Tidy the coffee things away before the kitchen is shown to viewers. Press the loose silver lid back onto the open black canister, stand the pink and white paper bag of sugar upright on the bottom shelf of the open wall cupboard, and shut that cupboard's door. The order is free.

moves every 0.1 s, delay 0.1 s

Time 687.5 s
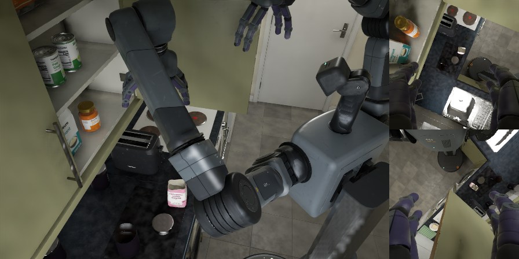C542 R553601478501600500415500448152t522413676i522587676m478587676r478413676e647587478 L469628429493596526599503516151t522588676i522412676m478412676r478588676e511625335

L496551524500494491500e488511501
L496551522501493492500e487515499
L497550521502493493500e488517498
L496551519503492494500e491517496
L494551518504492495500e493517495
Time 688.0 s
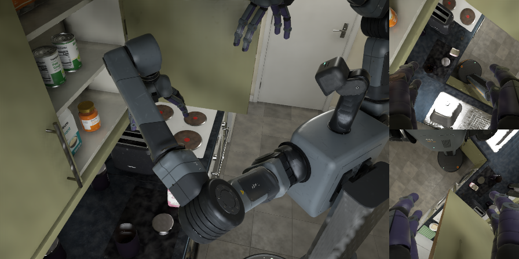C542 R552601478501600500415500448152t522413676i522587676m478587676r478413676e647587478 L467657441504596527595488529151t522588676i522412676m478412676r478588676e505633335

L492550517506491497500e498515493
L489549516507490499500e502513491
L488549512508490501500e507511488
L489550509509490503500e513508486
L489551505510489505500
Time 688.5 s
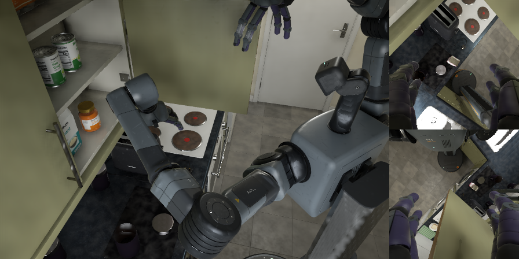C542 R552601479501600500415500448152t522413676i522587676m478587676r478413676e647587479 L461684450500592539588481544151t522588676i522412676m478412676r478588676e507639330

L488551499511488507500
L486550494512488509500
L485550490512489511500
L484550486512490512500
L484551482512490513500
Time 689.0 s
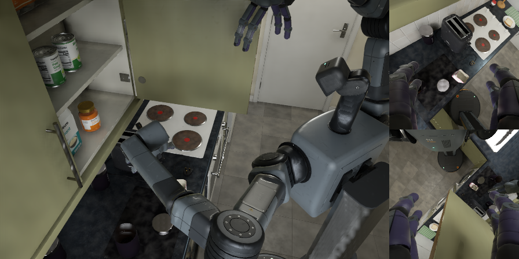C542 R552601478501600500415500448152t522413676i522587676m478587676r478413676e646587478 L452712448477580555580484557151t522588676i522412676m478412676r478588676e520642321

L486551477510490513500
L489549473509491513500
L492541474506493512500
L495530478504495510500
L496523481502496508500
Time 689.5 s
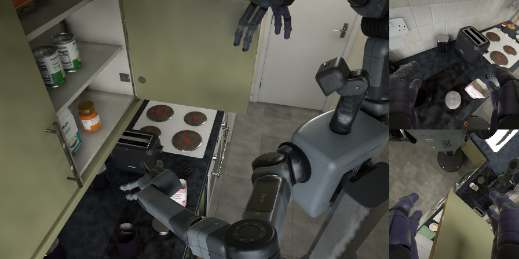C542 R552601478501600500415500448152t522413676i522587676m478587676r478413676e646587478 L446735436453563562574491566151t522588676i522412676m478412676r478588676e526640318

L498522483502497506500e493482510
L499526479502497507500e492493507
L497532470502496509500e487496508
L499532470501497509500e485500507
L500523477500498507500e490504503
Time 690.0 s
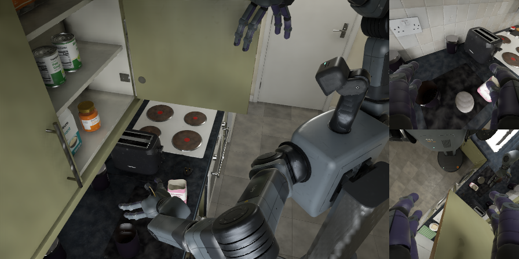C542 R552601479501600500415500448152t522413676i522587676m478587676r478413676e647587479 L445750423441553561571499570151t522588676i522412676m478412676r478588676e520636323

L501513486500498504500
hold
hold
L501500501
Lt500499500i500501500m500501500r500499500
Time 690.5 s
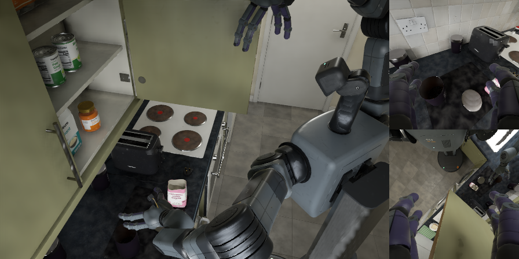C542 R552601479501600500415500448152t522413676i522587676m478587676r478413676e646587478 L445754420438551560570501571151t522588676i522412676m478412676r478588676e519636323

L503504503t500491500i500509500m500509500r500491500
L507509508499501499500t500488500i500512500m500512500r500488500
L512517514499502499500t500489500i500511500m500511500r500489500
L516524520499503499500t500492500i500504500m500504500r500496500
L520529524498503499500t500496500i500504500m500504500r500496500
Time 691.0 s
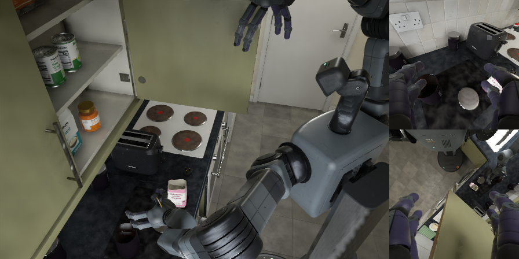C542 R552601478501600500415500448152t522413676i522587676m478587676r478413676e646587478 L450761425441553561572501569129t522573676i522425676m478425676r478575676e511641326

L523532525498503498500t500501501i500510501m500510501r500490501
L522537523t500503500i500503500m500503500r500497500
L516542518499502499500t500498501i500506501m500506501r500494501e466537518
L509546511t500486501i500518501m500518501r500482501e470539518
L500548505t500497500i500503500m500503500r500497500
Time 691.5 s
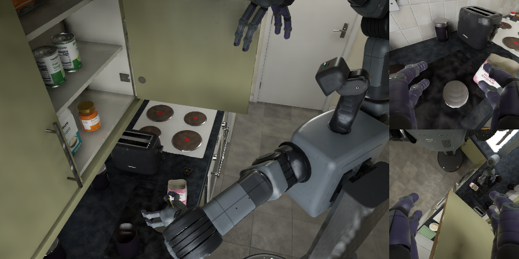C542 R552601478501600500415500448152t522413676i522587676m478587676r478413676e647587478 L459782436445555562575501566113t522569677i522436677m478436677r478564677e493658335

L497547503t500503499i500492499m500492499r500508499
L496545504t500507498
L497538504
L499528502
L500521500
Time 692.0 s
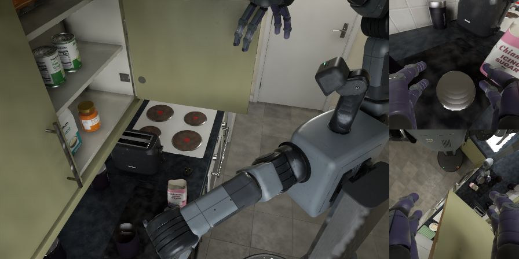C542 R552601479501600500415500448152t522413676i522587676m478587676r478413676e647587478 L457805438445555562575501566124t522572676i522429676m478429676r478571676e482675347

L501517500
L501510500
L501504500
hold
hold
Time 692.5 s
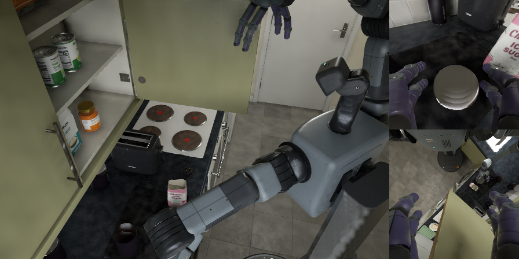C542 R552601478501600500415500448152t522413676i522587676m478587676r478413676e647587478 L458810438445556562575501566124t522572676i522429676m478429676r478571676e481679350

L500499500t500498501
L499498501t500489500i500508499m500508499r500492499
L498497503t500487500i500511499m500511499r500489499
Li500511500m500511500r500489500
Lt500495500i500511500m500511500r500489500
Li500506500m500506500r500494500
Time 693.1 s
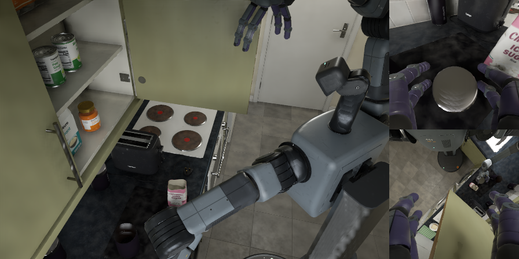C542 R552601478501600500415500448152t522413676i522587676m478587676r478413676e647587479 L457809439445556562575501566100t522559676i522440676m478439676r478561676e481678349

L500498500t500496500i500505500m500500501r500500501
L499491499t500504500i500504500m500505500r500495500
L497481498t500497501i500515500m500518500r500482500
L495467496t500487500i500527497m500531497r500468497
L493456495t500478498i500534494m500540494r500460494
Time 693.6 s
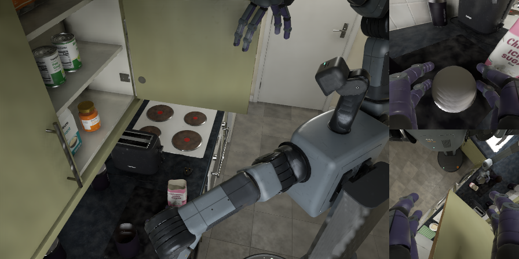C542 R552601478501600500415500448152t522413676i522587676m478587676r478413676e647587479 L456803438445556562575501566084t522557676i522453676m478442676r478559676e484671345

L491450494t500484498i500523495m500538494r500462494e525464472
L489448494t500509500i500476503m500505500r500495500
L486450489499500502500i500468505m500506500
L482455484497499503500r500493500
L473467479495498506500m500508500r500491500
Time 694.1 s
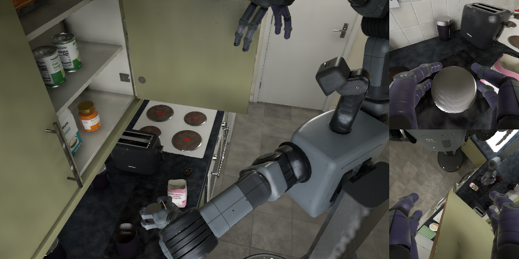C542 R552601478501600500415500448152t522413676i522587676m478587676r478413676e647587479 L450776433443556560575503567081t522552676i522452676m478441676r478559676e499651331

L465481476493498508500m500509500r500490500e514485493
L461494473491497509500m500510500r500489500e504495499
L462501474491497510500m500511500r500488500e497500502
L470503478493497508500m500512500r500487500
L480501485495498505500m500513500r500486500
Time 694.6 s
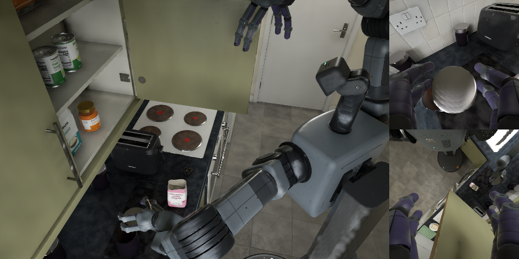C542 R552601478501600500415500448152t522413676i522587676m478587676r478413676e647587479 L430770420432554550569524568088t522554676i522447676m478441676r478559676e501647331

L491500493m500514500r500485500
L498499498499499501500m500515500
L501499500500499501500m500516500r500484499
Lm500517500r500483499
Lm500518500r500482499
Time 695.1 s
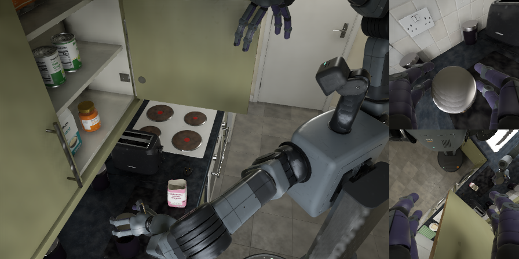C542 R552601478501600500415500448152t522413676i522587676m478587676r478413676e647587479 L426770417430553547567529568088t522554676i522447676m478442676r478558676e500647331

L500501500499500499500m500519499r500482499
L500503502496498496500m500520499r500481499
L499504504493497493500m500521499r500480499
L499507503493497493500r500479499
L500509501494498494500m500522499r500478499
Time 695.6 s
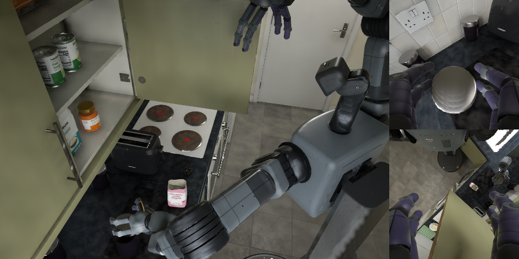C542 R552601478501600500415501448152t522413676i522587676m478587676r478413676e647587479 L426772417432561541567529568088t522554676i522447676m478442676r478558676e498645334

L499512499m500523499
L497512496499499499500m500524498r500477498
L495508494m500525498r500476498
L494503492m500526498r500475498
L494501493m500526498r500474498
